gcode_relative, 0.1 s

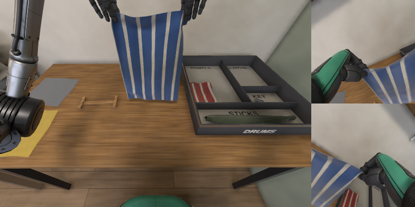R 595 -97 428, 34 0 -94, 94 1 34, 0, tips 15 45 123, 23 52 126, 3 47 125, -13 47 122, -28 49 110. L 593 128 428, 34 -20 -92, -94 -7 -33, 0, tips 14 -42 125, 23 -51 126, 5 -48 126, -12 -47 121, -28 -49 109. Base. Head 0 43. Camera 120 -1 536, 67 0 -74, 0 -100 0

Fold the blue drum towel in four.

T1 G91 G1 X0.8 Y0.3 Z-0.2
T2 G91 G1 X0.0 Y0.0 Z0.0 A0.0 B0.0 C0.0 S0.5
